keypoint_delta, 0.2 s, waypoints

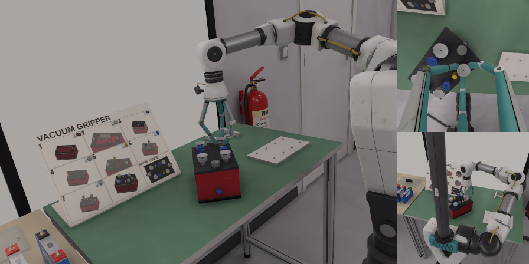R 29 377 981, 0 100 0, 96 0 28, 26, tips 0 -18 199, 18 10 199, -17 9 199. Base. Camera 517, -4 33 94, 99 13 0

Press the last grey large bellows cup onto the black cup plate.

R500503500514499504485499496t500510497i487493496m513491495 B500500500
